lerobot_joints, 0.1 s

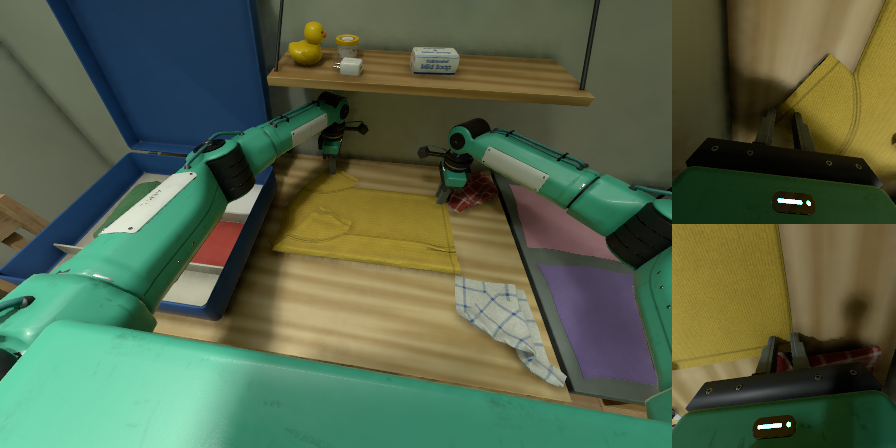R joints 76 32 -83 73 79 -86 -50, 708 -225 14, 0 0 -100, 100 0 0, 19. L joints 77 7 -77 37 74 -86 -62, 798 123 14, 0 0 -100, -100 0 0, 25. Torso joints 557. Base. Head 9 52. Camera 129 11 561, 61 9 -78, 15 -99 0
{"right_j1.pos": 76.3, "right_j2.pos": 32.2, "right_j3.pos": -83.5, "right_j4.pos": 72.5, "right_j5.pos": 79.0, "right_j6.pos": -85.6, "right_j7.pos": -49.8, "right_grip.pos": 18, "left_j1.pos": 77.4, "left_j2.pos": 7.3, "left_j3.pos": -77.4, "left_j4.pos": 36.6, "left_j5.pos": 73.7, "left_j6.pos": -86.2, "left_j7.pos": -61.7, "left_grip.pos": 23, "t1.pos": 557.1, "forward.pos": 0.0, "left.pos": 0.0, "turn_left.pos": 0.0, "pan.pos": 8.7, "tilt.pos": 51.5}

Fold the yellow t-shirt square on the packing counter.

{"right_j1.pos": 76.0, "right_j2.pos": 32.4, "right_j3.pos": -83.5, "right_j4.pos": 73.0, "right_j5.pos": 78.9, "right_j6.pos": -85.4, "right_j7.pos": -49.6, "right_grip.pos": 14, "left_j1.pos": 77.1, "left_j2.pos": 7.6, "left_j3.pos": -77.4, "left_j4.pos": 37.3, "left_j5.pos": 73.6, "left_j6.pos": -86.2, "left_j7.pos": -60.8, "left_grip.pos": 14, "t1.pos": 556.5, "forward.pos": 0.2, "left.pos": 0.0, "turn_left.pos": 0.0, "pan.pos": 8.5, "tilt.pos": 51.5}
